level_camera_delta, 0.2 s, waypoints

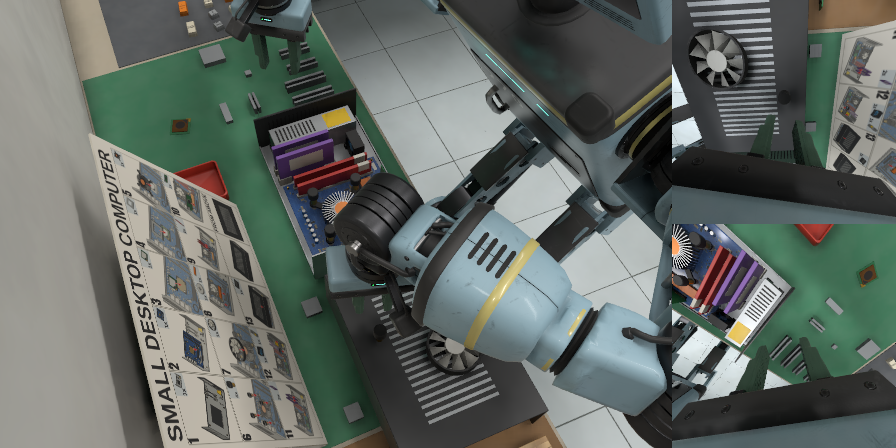R -108 685 720, 1 100 0, -96 1 26, 43. L 32 705 303, 0 100 0, -99 0 -10, 26. Base. Camera 1641, -2 86 51, 100 2 0

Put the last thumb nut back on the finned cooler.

R500500500 L510495472499470499500
